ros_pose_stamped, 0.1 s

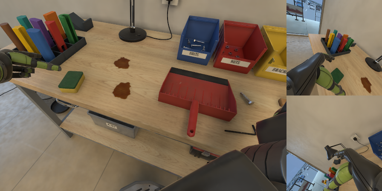R 390 -201 416, 66 75 -4, 75 -66 -3, 96, tips 15 -12 123, 21 106 124, 4 106 125, -13 107 122, -28 104 102. L 530 97 143, 37 -71 -60, -84 -53 10, 96, tips 15 12 123, 24 -105 124, 6 -106 125, -10 -40 66, -21 -39 59. Camera 92 -32 394, 59 -27 -76, -41 -91 0
right_pose: {position: {x: 0.3897, y: -0.2015, z: 0.4164}, orientation: {x: -0.660, y: -0.286, z: -0.629, w: 0.293}}
right_gripper: {position: 0.0960}
right_thumb: {thumb_x: 0.0149, thumb_y: -0.0119, thumb_z: 0.1231}
right_index: {index_x: 0.0211, index_y: 0.1056, index_z: 0.1242}
right_middle: {middle_x: 0.0039, middle_y: 0.1062, middle_z: 0.1253}
right_ring: {ring_x: -0.0126, ring_y: 0.1067, ring_z: 0.1216}
right_little: {little_x: -0.0282, little_y: 0.1043, little_z: 0.1022}
left_pose: {position: {x: 0.5297, y: 0.0972, z: 0.1428}, orientation: {x: 0.792, y: -0.415, z: 0.370, w: 0.254}}
left_gripper: {position: 0.0960}
left_thumb: {thumb_x: 0.0151, thumb_y: 0.0123, thumb_z: 0.1230}
left_index: {index_x: 0.0238, index_y: -0.1054, index_z: 0.1243}
left_middle: {middle_x: 0.0059, middle_y: -0.1061, middle_z: 0.1253}
left_ring: {ring_x: -0.0097, ring_y: -0.0399, ring_z: 0.0659}
left_little: {little_x: -0.0212, little_y: -0.0389, little_z: 0.0595}

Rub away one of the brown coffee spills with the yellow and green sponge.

right_pose: {position: {x: 0.3898, y: -0.2014, z: 0.4163}, orientation: {x: -0.660, y: -0.286, z: -0.630, w: 0.293}}
left_pose: {position: {x: 0.5407, y: 0.1217, z: 0.1363}, orientation: {x: 0.815, y: -0.385, z: 0.385, w: 0.201}}
left_thumb: {thumb_x: 0.0150, thumb_y: 0.0119, thumb_z: 0.1231}
left_index: {index_x: 0.0231, index_y: -0.1056, index_z: 0.1243}
left_middle: {middle_x: 0.0060, middle_y: -0.1062, middle_z: 0.1253}
left_ring: {ring_x: -0.0098, ring_y: -0.0399, ring_z: 0.0658}
left_little: {little_x: -0.0206, little_y: -0.0392, little_z: 0.0591}
